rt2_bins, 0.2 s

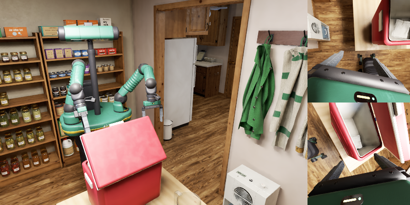R 488 -216 388, 50 0 -87, 85 -16 49, 110. L 492 229 342, 14 -3 -99, -25 -97 0, 110. Base. Camera 1546 -490 944, -77 53 -34, 57 82 -1

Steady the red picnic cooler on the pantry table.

1 128 128 128 128 128 128 1 128 128 128 128 128 128 0 128 128 128
